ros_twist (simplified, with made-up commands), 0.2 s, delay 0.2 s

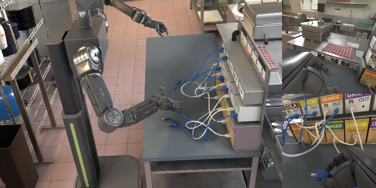R 489 -96 117, -1 74 -67, 99 -8 -11, 4, tips 10 27 104, 14 50 105, 6 38 53, -8 35 47, -18 35 43. L 446 364 333, 45 -54 -71, -76 -65 1, 15, tips 13 -20 104, 13 -59 105, 5 -36 63, -8 -34 55, -18 -33 50. Base. Camera 428 -1563 1178, -7 83 -55, 100 3 -9

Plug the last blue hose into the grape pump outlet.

right_twist: {linear: {x: 0.044, y: -0.052, z: 0.048}, angular: {x: 0.08, y: 0.11, z: -0.58}}
right_gripper: {position: 0.000}
right_thumb: {thumb_x: 0.000, thumb_y: 0.000, thumb_z: 0.000}
right_index: {index_x: 0.000, index_y: 0.000, index_z: 0.000}
right_middle: {middle_x: 0.000, middle_y: 0.000, middle_z: 0.000}
right_ring: {ring_x: 0.000, ring_y: 0.000, ring_z: 0.000}
right_little: {little_x: 0.000, little_y: 0.000, little_z: 0.000}
left_twist: {linear: {x: 0.000, y: 0.000, z: 0.000}, angular: {x: 0.00, y: 0.00, z: 0.00}}
left_gripper: {position: 0.014}
left_thumb: {thumb_x: 0.000, thumb_y: 0.000, thumb_z: 0.000}
left_index: {index_x: 0.000, index_y: 0.000, index_z: 0.000}
left_middle: {middle_x: 0.000, middle_y: 0.000, middle_z: 0.000}
left_ring: {ring_x: 0.000, ring_y: 0.000, ring_z: 0.000}
left_little: {little_x: 0.000, little_y: 0.000, little_z: 0.000}
cmd_vel: {linear: {x: 0.000, y: 0.000}, angular: {z: 0.00}}
